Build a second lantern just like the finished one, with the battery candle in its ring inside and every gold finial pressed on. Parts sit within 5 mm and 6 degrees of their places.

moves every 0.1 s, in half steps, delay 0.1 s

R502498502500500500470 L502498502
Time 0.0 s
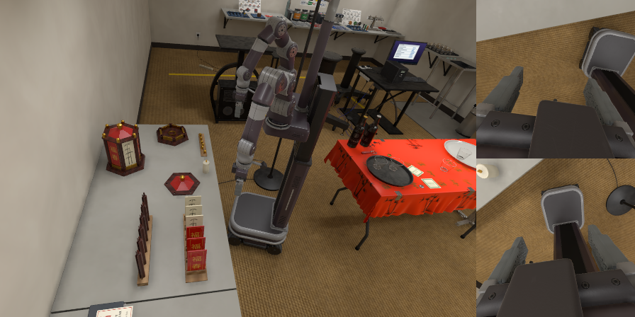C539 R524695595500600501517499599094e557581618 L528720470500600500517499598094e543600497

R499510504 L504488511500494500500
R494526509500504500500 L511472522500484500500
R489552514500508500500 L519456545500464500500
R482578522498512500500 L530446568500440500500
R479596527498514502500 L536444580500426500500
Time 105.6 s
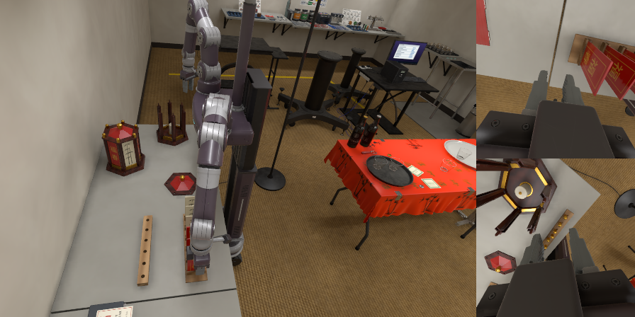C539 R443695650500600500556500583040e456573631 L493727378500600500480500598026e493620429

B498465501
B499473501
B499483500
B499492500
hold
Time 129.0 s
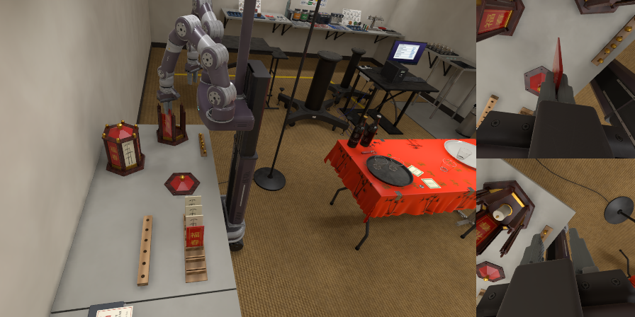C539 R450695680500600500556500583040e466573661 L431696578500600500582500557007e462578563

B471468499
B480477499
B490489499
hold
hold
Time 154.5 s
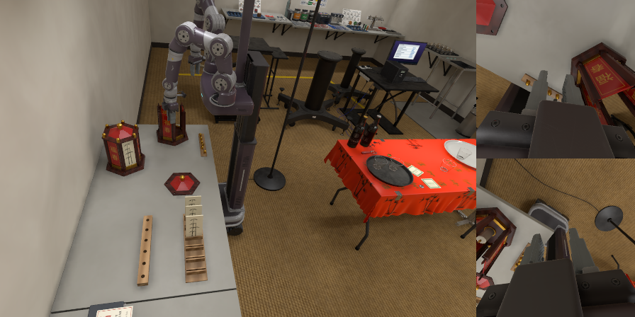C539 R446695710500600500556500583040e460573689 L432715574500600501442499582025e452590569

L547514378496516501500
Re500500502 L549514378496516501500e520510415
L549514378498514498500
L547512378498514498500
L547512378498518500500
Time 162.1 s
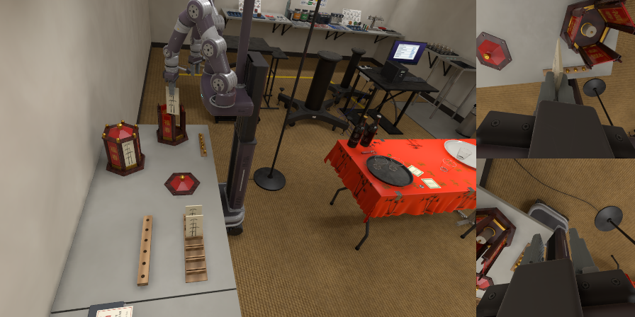C539 R446695710500600500556500583040e460573689 L426680606500600499514501599007e463567585

L480496626502506502500
L484498624502506502500
L490500622502506502500
L496506611
L500510594502504502500
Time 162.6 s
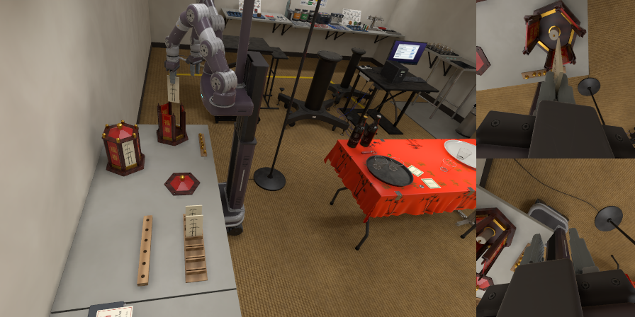C539 R446695710500600500556500583040e460573689 L423680639500600498518502598007e460577603

L500514563
L501516535
L500510512
L500502502502500500500
hold
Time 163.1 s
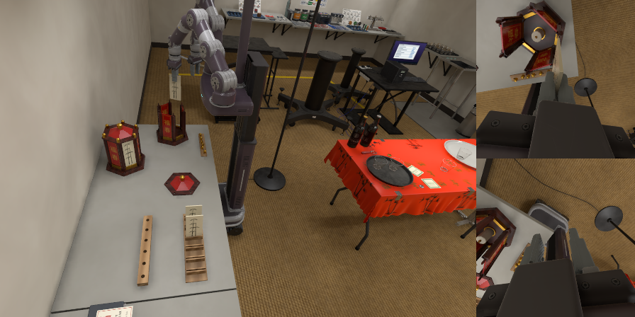C539 R446695710500600500556500583040e460573689 L422683648499600499519501598007e459582608

hold
hold
hold
hold
L503500495
hold
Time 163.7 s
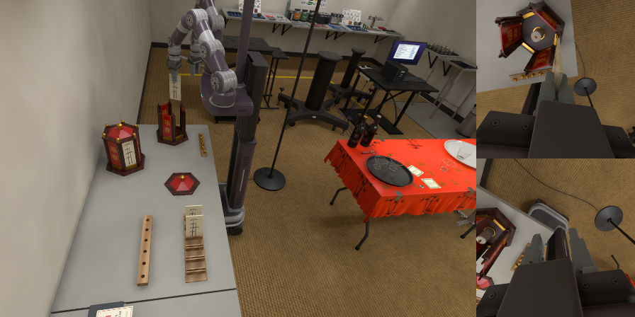C539 R446695710500600500556500583040e460573689 L422684648500600499519501598007e459582608

hold
hold
L502508500
L502520500
L502526500
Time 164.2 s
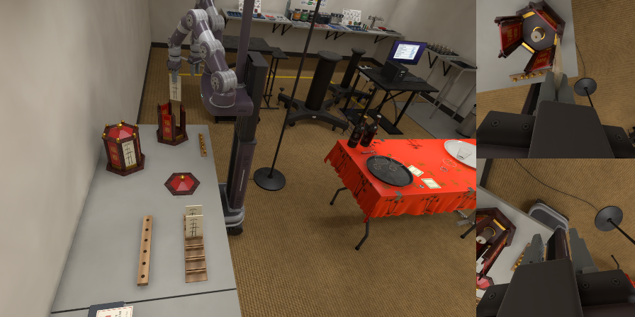C539 R446695710500600500556500583040e460573689 L423686648500600499519501598007e458583609

L502526498
L502520498
L502514498
L502510498
L502508498
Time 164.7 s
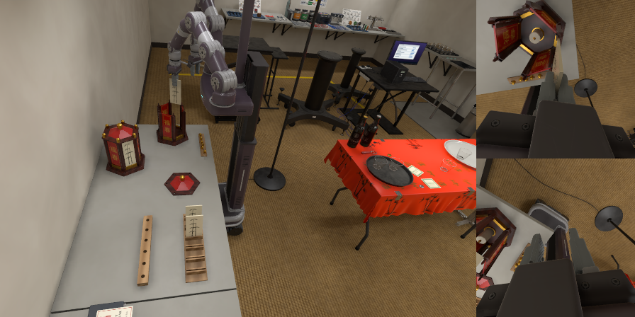C539 R446695710500600500556500583040e460573689 L423692648500600499519501598007e457586611

L502504498
hold
hold
L502518498
L502540498
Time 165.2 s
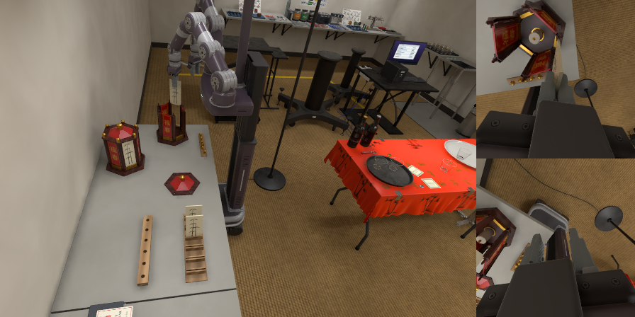C539 R446695710500600500556500583040e460573689 L423694648500600499519501598007e456587612

L500564498
L502580498
L502590498
L502588498
L502586498
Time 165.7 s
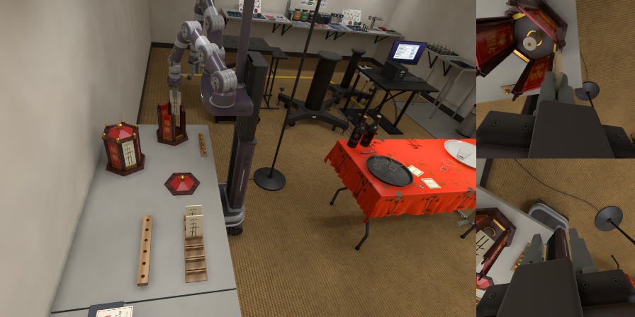C539 R446695710500600500556500583040e460573689 L422716648500600499519501598007e450602618

L501582496
L501564496
L502544498
L502530498
L504522497500500500518
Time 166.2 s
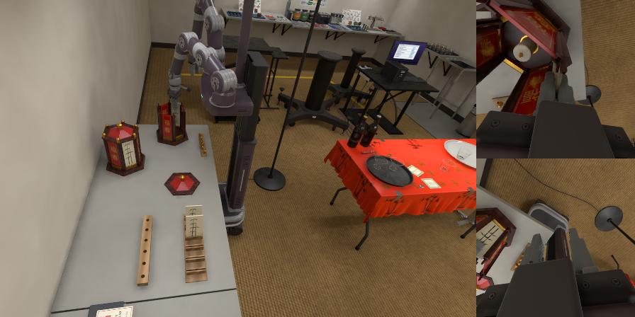C539 R446695710500600500556500583040e460573689 L422732648500600499520501598007e447614621

hold
hold
hold
hold
hold
L500482500
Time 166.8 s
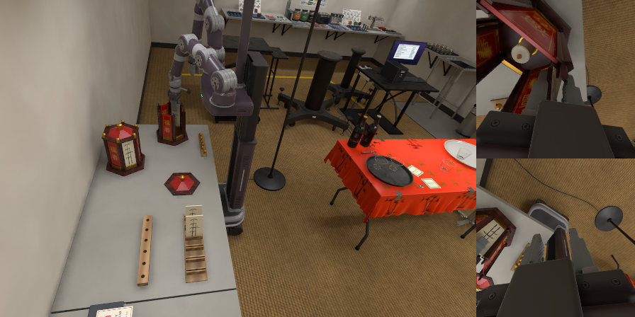C539 R446695710500600500556500583040e460573689 L423733648500600499519501598025e447616622

L502462500
L502442498
L503428493
L501426484
L502436467
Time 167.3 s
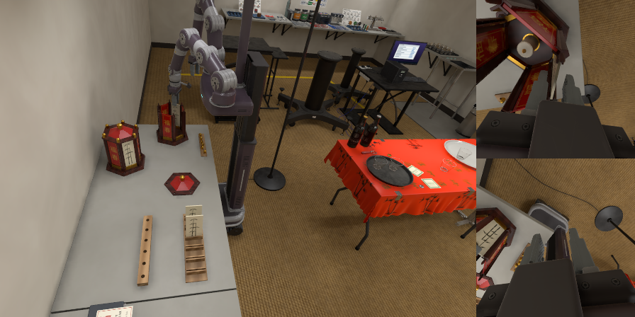C539 R446695710500600500556500583040e460573689 L423718647500600500519500598025e450603618

L503460434500498500500
L503482402
L507492382500496498500
L512496373500494498500
L517500370498494500500
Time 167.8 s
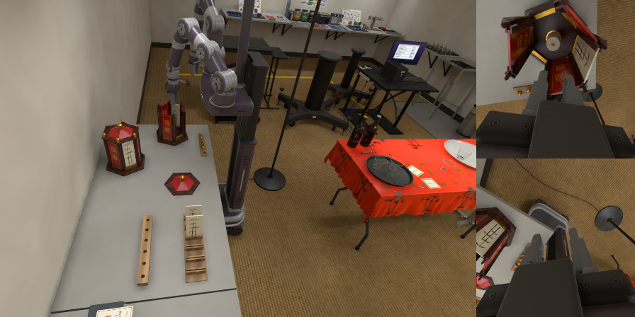C539 R446695710500600500556500583040e460573689 L424712622500600501517499599025e447591604

L521502371498494500500
L526502373498494498500
L528502374498492498500
L532506373498492500500
L534510373498492500500
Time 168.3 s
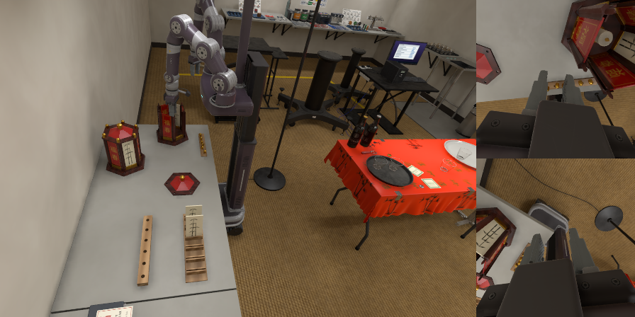C539 R446695710500600500556500583040e460573689 L431713588500600500510500599025e441586584

L536512375500492498500
L537512377500492500500
L539512376498492500500
L543512375496492501500
L543512377496492501500
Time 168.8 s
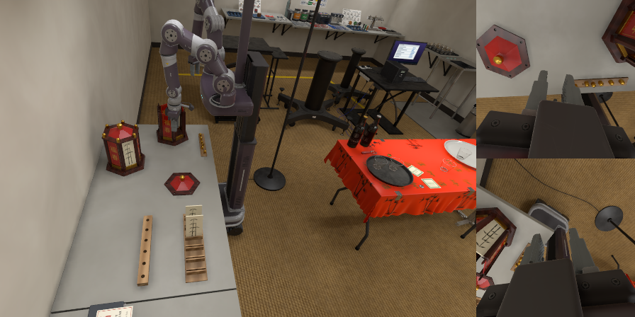C539 R446695710500600500556500583040e460573689 L440716558500600502504498600025e439589553

L543512379496492499500
L545512379496492499500
L546514381498492498500
L548514380498490498500
L548512380496490499500
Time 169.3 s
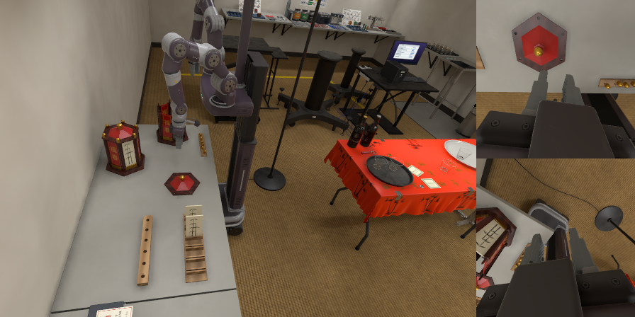C539 R446695710500600500556500583040e460573689 L451720526500600502497498600025e452593521

L546512381496492499500
L544512381498492500500
L544512383498492500500
L544514383498494500500
L546512381498494500500
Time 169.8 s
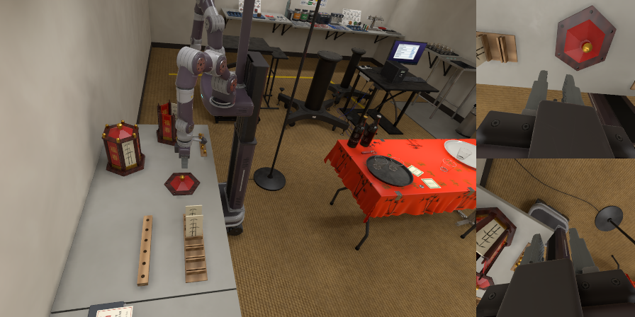C539 R446695710500600500556500583040e460573689 L463723494500600501489499599025e470597503

L545512377498492500500
L545512377
L541512380498496498500
L539512386498494498500
L533514398
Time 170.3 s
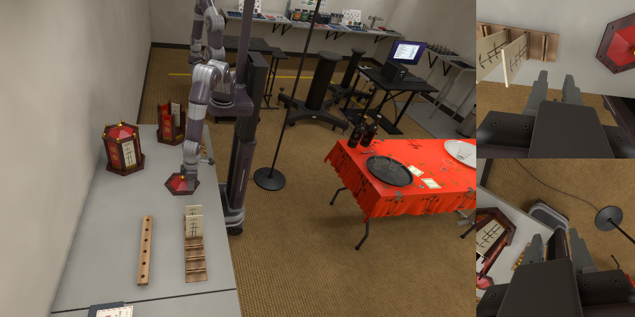C539 R446695710500600500556500583040e460573689 L475727461500600501484499599025e483609492

L524516424
L515516452498498498500
L508510478
hold
hold
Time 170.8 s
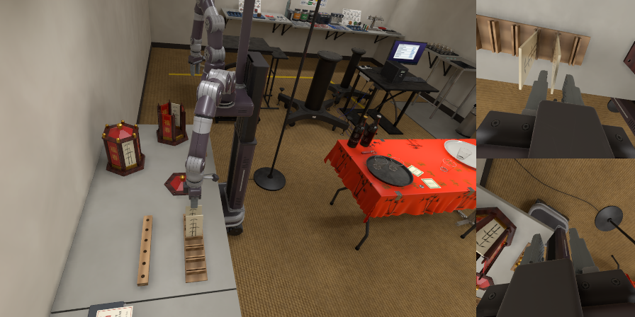C539 R446695710500600500556500583040e460573689 L479731447500600501482499598025e486617488

L500498502498500500500
hold
hold
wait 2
L498498502
hold
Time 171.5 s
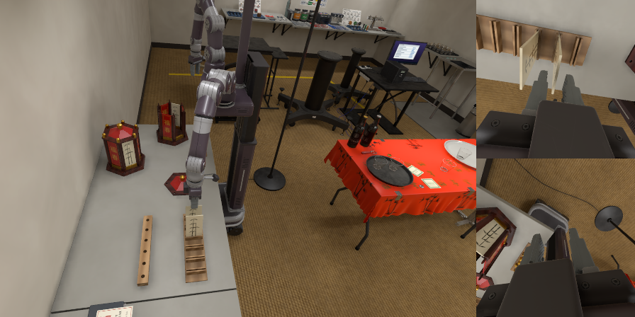C539 R446695710500600500556500583040e460573689 L479730447500600500482500598025e486617488

hold
hold
L501510504
L501526504
L500542502
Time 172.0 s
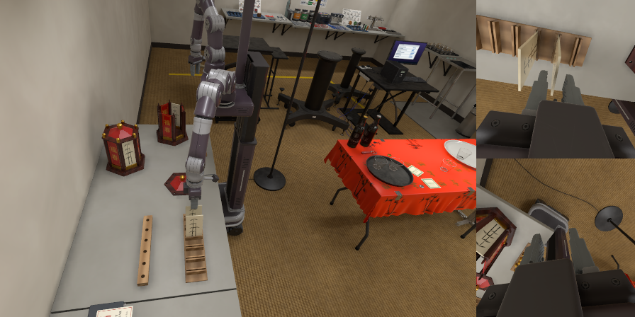C539 R446695710500600500556500583040e460573689 L479733447500600500482500598025e486620488

L502548500
L502540502
L500526502
L500512502
L500502502
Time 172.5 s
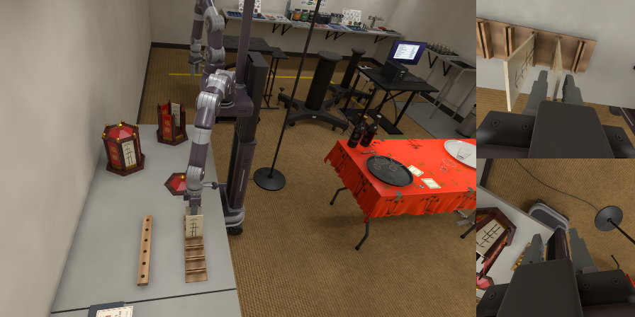C539 R446695710500600500556500583040e460573689 L479743447500600500482500598025e485628486

hold
L500498502500500500474
hold
hold
hold
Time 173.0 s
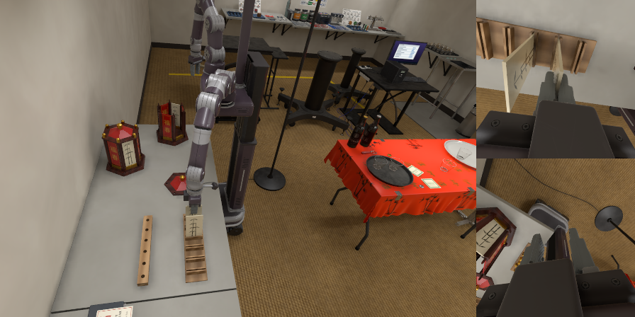C539 R446695710500600500556500583040e460573689 L479743447500600500482500598007e486628486

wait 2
L498480502
L499460504
L495444515
L488438531500504500500
L474444564502510500500
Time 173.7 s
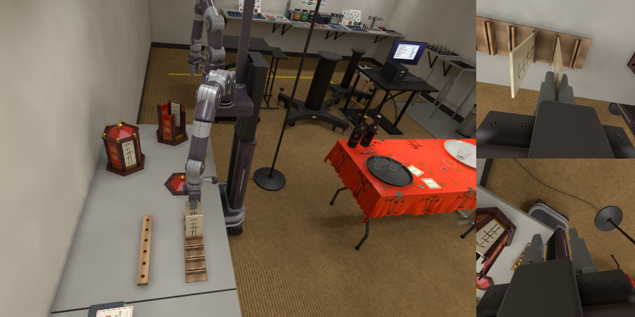C539 R446695710500600500556500583040e460573689 L478732450500600499483501599008e485617489

L459452594502514500500
L453456611502518500500
L450458616502520500500
L452460616502524500500
L452460618504526501500
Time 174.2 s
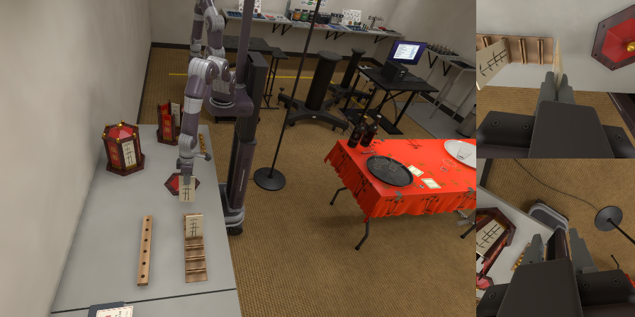C539 R446695710500600500556500583040e460573689 L465721478500600498500502600007e474597501

L450460618504526501500
Re500500498 L450460618502528500500e449450563
L450460618502530500500
L450462618502532500500
L452462618502532500500
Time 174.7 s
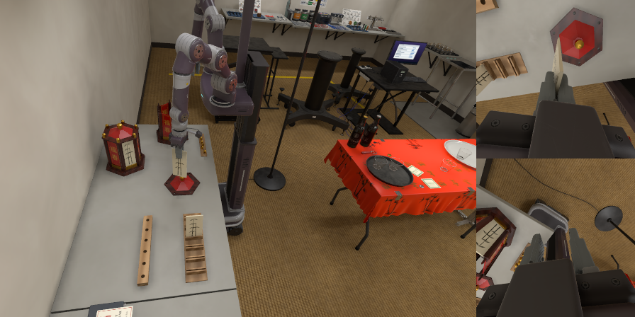C539 R446695710500600500556500583040e460573689 L452710509500600499527501596007e461584521

L452460618502532502500
L452462618502532502500
L452462618504534499500
L450460616504534499500
L450460618502534500500
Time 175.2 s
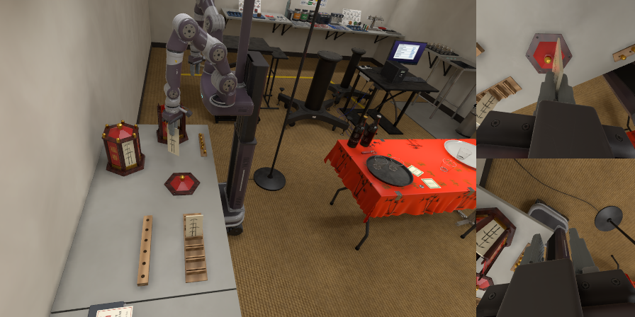C539 R446695710500600500556500583040e460573689 L438699540500600499554501584007e455574547

L450460618502534500500
L452460618504532499500
L452460616504532501500
L452460616504532501500
L452460616504530499500
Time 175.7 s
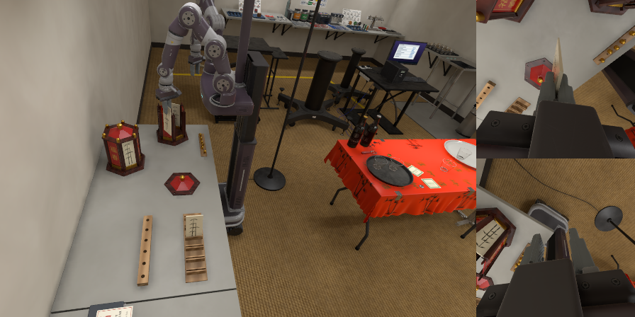C539 R446695710500600500556500583040e460573689 L425688572500600498577501564007e457569569

L450460616504528499500
L450462616504528501500
L450468618504526501500
L450480620502524500500
L450490618502522500500
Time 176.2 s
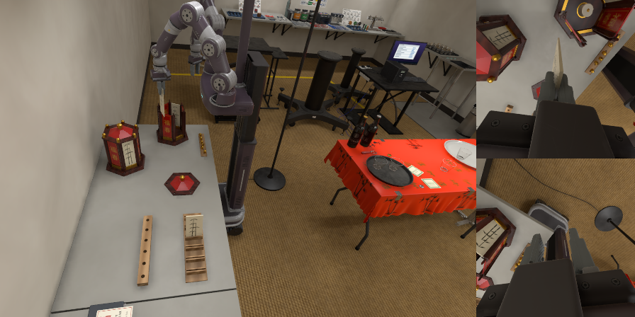C539 R446695710500600500556500583040e460573689 L411680603501600498590500543007e455572584

L454500607502520502500
L461508591502516502500
L474516562502510502500
L486518533
L494510513
